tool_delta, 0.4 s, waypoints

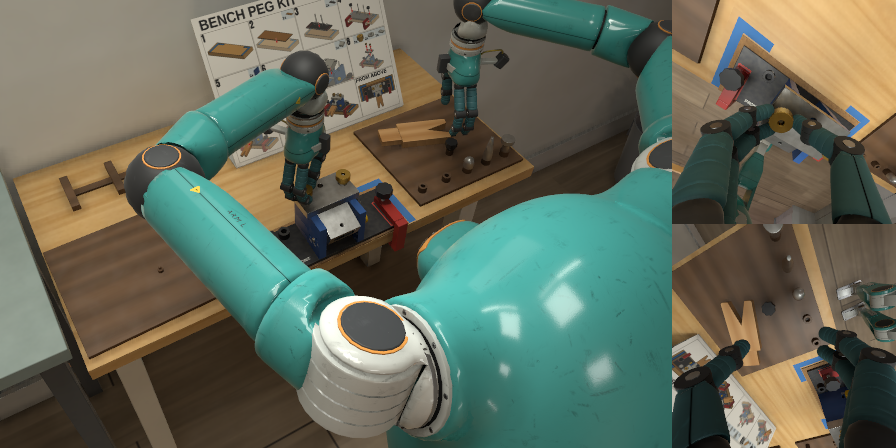R 250 792 979, 1 100 0, 17 0 -98, 76, tips 0 -47 146, 12 46 147, -12 46 147. L -27 807 782, 1 100 -2, 45 1 89, 16, tips 0 16 145, 12 -19 147, -12 -16 147. Base. Camera 934, 2 75 66, 100 -3 0

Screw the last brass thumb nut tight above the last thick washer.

R500500500500500500501t500500500i500500500 L501498500500501601485t500487495i500510497m500510496
